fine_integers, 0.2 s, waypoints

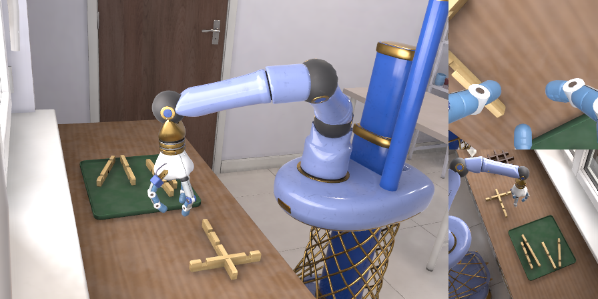R 565 32 878, -12 3 -99, 20 -98 -5, 48, tips 0 -32 146, 27 16 146, -28 16 146. Base. Camera 980 856 1436, -50 -77 -40, -86 51 10
56542,3182,87850,-30809,-3112,1772,4766,0,-3177,14633,2731,1614,14638,-2787,1571,14631,0,0,0

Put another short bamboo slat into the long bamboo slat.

57605,-2032,87718,-30651,-5289,952,4753,0,-3154,14616,2719,1584,14629,-2804,1576,14626,-1,1,0
